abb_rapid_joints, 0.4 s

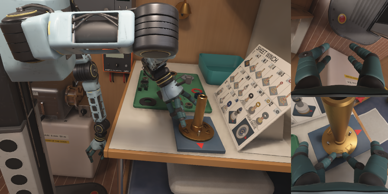R joints 100 23 -123 108 -124 83 40, 507 -147 948, 51 -37 -78, -59 -81 0, 112, tips 19 -80 124, 19 80 124, -19 14 133, -19 -15 133. L joints 16 5 -111 17 -98 25 -125, 159 202 462, -20 2 -98, -90 -40 18, 46, tips 19 31 131, 19 -31 131, -19 -31 131, -19 31 131. Torso joints 753. Base. Camera 228 -750 1358, 18 86 -47, 98 -18 5
T_ROB_R: MoveAbsJ [100.0,23.3,-122.6,108.4,-123.9,82.7,39.9], vmax, fine, tool0;
T_ROB_R: g_MoveTo 111.7;
T_ROB_R: Set_thumb [18.6,-79.8,124.2];
T_ROB_R: Set_index [18.6,79.6,124.3];
T_ROB_R: Set_middle [-18.6,14.4,132.6];
T_ROB_R: Set_ring [-18.6,-15.3,132.9];
T_ROB_L: MoveAbsJ [16.4,4.6,-111.0,17.2,-97.8,24.9,-125.5], vmax, fine, tool0;
T_ROB_L: g_MoveTo 46.4;
T_ROB_L: Set_thumb [18.6,31.2,131.3];
T_ROB_L: Set_index [18.6,-31.3,131.0];
T_ROB_L: Set_middle [-18.6,-31.3,131.0];
T_ROB_L: Set_ring [-18.6,31.2,131.0];
Set_torso [753.1];
Set_base [0.0,0.0,0.0];

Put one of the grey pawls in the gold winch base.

T_ROB_R: MoveAbsJ [100.0,23.8,-122.8,108.0,-124.2,81.8,38.9], vmax, fine, tool0;
T_ROB_R: Set_thumb [18.6,-79.9,124.1];
T_ROB_R: Set_index [18.6,79.8,124.2];
T_ROB_R: Set_middle [-18.6,3.9,129.2];
T_ROB_R: Set_ring [-18.6,-5.5,129.9];
T_ROB_L: g_MoveTo 46.5;
T_ROB_L: Set_thumb [18.6,31.4,131.3];
T_ROB_L: Set_index [18.6,-30.9,131.6];
T_ROB_L: Set_middle [-18.6,-30.9,131.6];
T_ROB_L: Set_ring [-18.6,31.6,131.6];
